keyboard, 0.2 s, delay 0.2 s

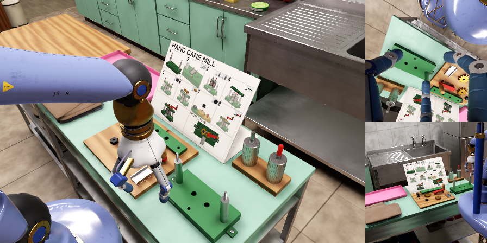R -99 492 386, 0 100 -1, -67 1 74, 73, tips 0 -51 147, 36 20 147, -36 20 147. Base. Camera 720, -3 64 77, 100 5 0

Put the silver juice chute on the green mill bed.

> a12 f28 w39 x36 thumb 0 7 0 index -7 -4 0 middle 7 -4 0
